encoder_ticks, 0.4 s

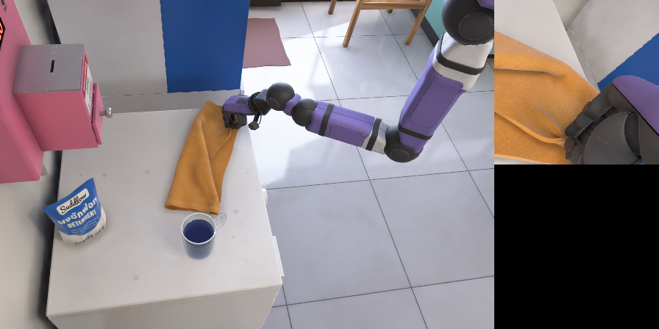R joints 29 -8 104 13 -54 -2, 373 -240 21, 6 -4 -100, 76 -65 7, 0, tips 16 45 118, 20 60 122, 4 58 122, -13 58 120, -28 60 108. Torso joints 403. Base. Camera 533 587 1009, -15 -56 -81, -99 14 9
2380,1957,3228,2194,1428,2030,0,16,45,118,20,60,122,4,58,122,-13,58,120,-28,60,108,403,0,0,2048

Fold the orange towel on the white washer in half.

2379,1957,3232,2196,1424,2028,31,15,22,122,21,73,123,4,72,123,-13,74,120,-28,73,108,403,0,0,2048
